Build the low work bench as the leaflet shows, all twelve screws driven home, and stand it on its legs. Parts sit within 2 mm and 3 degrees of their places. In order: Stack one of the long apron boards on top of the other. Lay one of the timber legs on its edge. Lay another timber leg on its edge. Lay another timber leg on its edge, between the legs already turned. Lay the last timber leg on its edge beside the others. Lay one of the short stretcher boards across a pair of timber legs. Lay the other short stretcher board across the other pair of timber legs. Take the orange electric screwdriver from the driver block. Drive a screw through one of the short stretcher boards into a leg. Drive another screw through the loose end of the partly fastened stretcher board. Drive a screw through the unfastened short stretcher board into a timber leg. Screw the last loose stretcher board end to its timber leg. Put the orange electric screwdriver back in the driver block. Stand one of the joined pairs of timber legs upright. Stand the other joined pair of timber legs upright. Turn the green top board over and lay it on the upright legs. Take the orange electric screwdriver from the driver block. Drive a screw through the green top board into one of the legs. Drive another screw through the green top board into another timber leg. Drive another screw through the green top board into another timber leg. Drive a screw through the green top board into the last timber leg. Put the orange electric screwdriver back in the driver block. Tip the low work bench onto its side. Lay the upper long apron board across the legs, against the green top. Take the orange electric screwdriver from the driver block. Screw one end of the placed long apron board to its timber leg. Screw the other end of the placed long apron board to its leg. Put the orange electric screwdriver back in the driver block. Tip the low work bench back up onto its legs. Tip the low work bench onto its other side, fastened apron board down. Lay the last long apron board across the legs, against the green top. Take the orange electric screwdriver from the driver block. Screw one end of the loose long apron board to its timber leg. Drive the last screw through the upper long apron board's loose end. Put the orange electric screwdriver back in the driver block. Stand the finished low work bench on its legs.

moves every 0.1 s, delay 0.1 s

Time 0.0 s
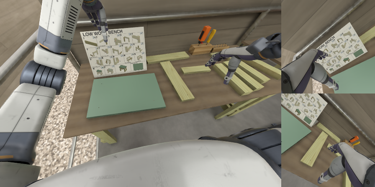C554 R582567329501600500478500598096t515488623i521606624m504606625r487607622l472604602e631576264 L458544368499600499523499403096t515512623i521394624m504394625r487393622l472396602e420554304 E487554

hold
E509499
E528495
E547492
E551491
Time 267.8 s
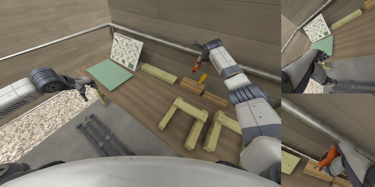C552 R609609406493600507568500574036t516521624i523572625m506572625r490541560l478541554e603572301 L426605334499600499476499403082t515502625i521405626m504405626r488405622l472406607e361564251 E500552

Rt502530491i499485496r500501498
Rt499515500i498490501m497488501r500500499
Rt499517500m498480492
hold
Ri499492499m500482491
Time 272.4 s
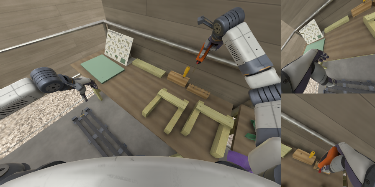C552 R594573387495599511568495573037t514518628i521571629m502570626r490542558l478541553e613564295 L426605334499600499476499403082t515502625i521405626m504405626r488405622l472406607e361564251 E500552

hold
hold
hold
hold
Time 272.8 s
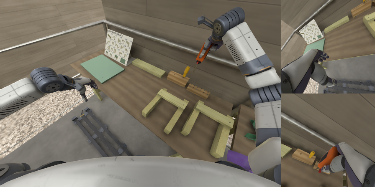C552 R594573387495599511568495573037t514518628i521571629m502570626r490542558l478541553e613564295 L426605334499600499476499403082t515502625i521405626m504405626r488405622l472406607e361564251 E500552

R503503501
R506509504500501500500
R512520508500502500500
R517527511500502500500
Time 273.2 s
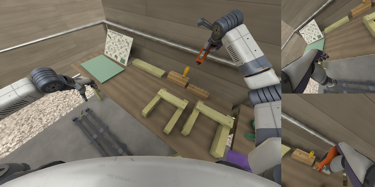C552 R595575388495599511568496573037t514518628i521571629m502570626r490542558l478541553e613565295 L426605334499600499476499403082t515502625i521405626m504405626r488405622l472406607e361564252 E500552

R522534513500502500500
R524537514500502500500
R524539514501503500500
R524540515
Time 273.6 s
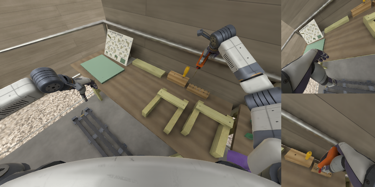C552 R605590394495599511571496571037t514518628i521571629m502570626r490542558l478541553e613569294 L426605334499600499476499403082t515502625i521405626m504405626r488405622l472406607e361564251 E500552

R522538514501502500500
R521536512500502500500
R516530508
R510524506500501499500e496504502
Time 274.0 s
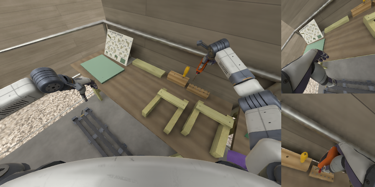C552 R613604399495599511572496569037t514518628i521571629m502570626r490542558l478541553e611574294 L426605334499600499476499403082t515502625i521405626m504405626r488405622l472406607e361564251 E500552

R504516503501501499500e498503501
R501508502e499501500
R500503500
hold
